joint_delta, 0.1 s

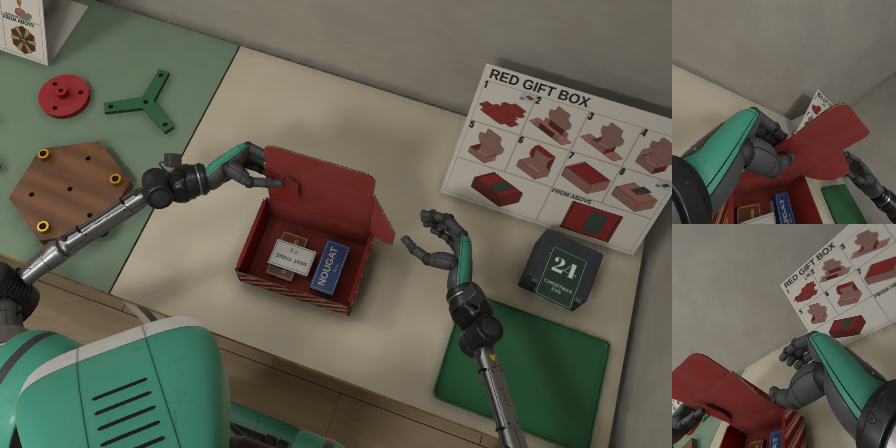R joints 47 84 -50 114 7 6 153, 566 -228 184, 30 93 -22, 95 -31 1, 43, tips 15 17 124, 21 76 126, 4 76 125, -12 77 122, -27 79 109. L joints 44 46 -37 108 86 -25 56, 576 42 186, 2 -99 -16, -100 -2 1, 2, tips 15 -34 124, 21 -51 123, 3 -50 126, -12 -52 121, -27 -56 109. Torso joints 181. Base. Camera 91 -219 1226, 38 12 -92, 34 -94 2

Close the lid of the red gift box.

R654452364409362597632501t500500500i500500500m500500500r500500500l500500500 L500499496497497498501498t500475490i499510495m502515491r500501499l500499500
